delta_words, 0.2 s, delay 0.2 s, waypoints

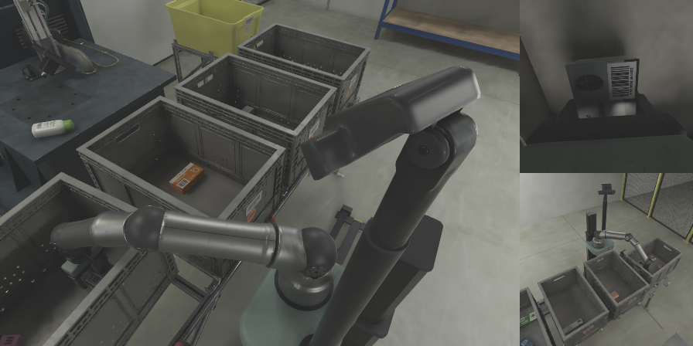R -512 1002 487, 0 100 0, -44 0 -90, 84. Base. Camera 1047, 2 72 69, 100 -3 0

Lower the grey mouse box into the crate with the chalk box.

R right 2 down 16 away 1 tipaway 0 close 3 B500500500
